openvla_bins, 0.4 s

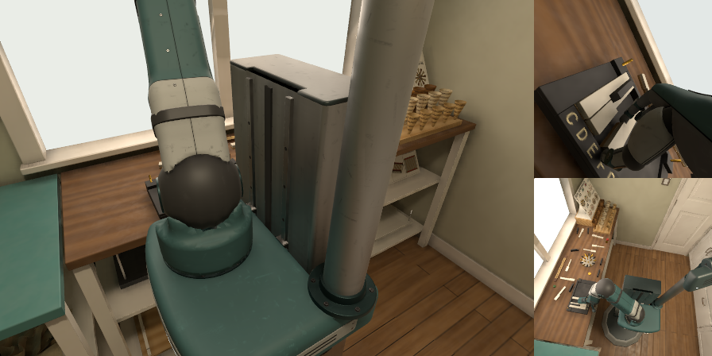R -231 38 929, 22 72 66, -64 -40 66, 31, tips 15 15 124, 15 77 125, 6 45 63. Base. Camera 574, 0 -84 -54

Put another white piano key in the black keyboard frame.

128 128 128 128 128 128 93 127 115 129 127 141 130 128 128 128 128 128 128
